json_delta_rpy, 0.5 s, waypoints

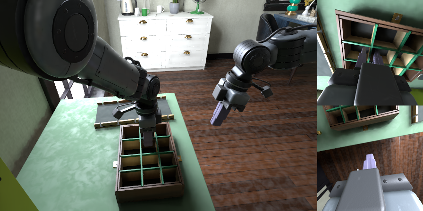R 125 30 148, 0 26 -97, 100 0 0, 0. L 170 240 51, 0 0 -100, -100 0 0, 24. Camera -300 254 518, 82 -9 -57, -11 -99 0

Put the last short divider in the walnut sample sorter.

{"right": {"position": {"x": -0.2, "y": -0.2, "z": -0.2}, "rotation": {"roll": 0.0, "pitch": 0.0, "yaw": -0.1}, "grip": 0.43}, "left": {"position": {"x": -0.1, "y": 0.1, "z": 22.2}, "rotation": {"roll": 0.0, "pitch": -0.1, "yaw": 0.1}}}
